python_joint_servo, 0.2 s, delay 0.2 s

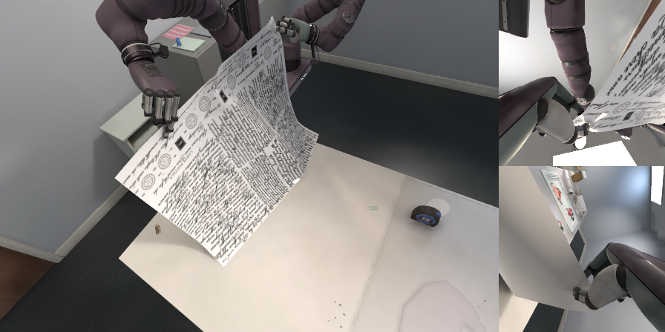R joints -47 -5 -107 48 14 69 -77, 240 -803 1366, 7 -53 -84, 100 -2 9, 0, tips 13 36 140, 16 46 143, 7 37 65, -9 36 57, -23 35 52. L joints 6 50 70 107 67 57 130, 247 -277 1341, -7 -83 56, 100 -2 9, 0, tips 9 -34 140, 16 -45 142, 7 -38 65, -9 -36 58, -23 -35 52. Torso joints 531. Camera 664 -994 1754, -40 42 -81, 83 54 -13
right.servo_j([-0.824, -0.082, -1.872, 0.833, 0.241, 1.202, -1.348])
right.gripper.move(0.000)
right.move_thumb(0.013, 0.036, 0.140)
right.move_index(0.016, 0.046, 0.143)
right.move_middle(0.007, 0.037, 0.065)
right.move_ring(-0.009, 0.036, 0.057)
right.move_little(-0.023, 0.035, 0.052)
left.servo_j([0.104, 0.875, 1.222, 1.859, 1.175, 0.988, 2.261])
left.gripper.move(0.000)
left.move_thumb(0.009, -0.034, 0.140)
left.move_index(0.016, -0.045, 0.142)
left.move_middle(0.007, -0.038, 0.065)
left.move_ring(-0.009, -0.036, 0.058)
left.move_little(-0.023, -0.035, 0.052)
torso.move(0.531)

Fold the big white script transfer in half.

right.servo_j([-0.803, -0.048, -1.871, 0.953, 0.214, 1.139, -1.378])
right.move_thumb(0.016, 0.045, 0.137)
right.move_index(0.018, 0.032, 0.136)
right.move_middle(0.007, 0.037, 0.066)
right.move_ring(-0.009, 0.035, 0.058)
left.servo_j([0.118, 0.964, 1.181, 1.916, 1.206, 0.980, 2.182])
left.move_thumb(0.015, -0.044, 0.137)
left.move_index(0.017, -0.033, 0.137)
left.move_little(-0.023, -0.035, 0.053)
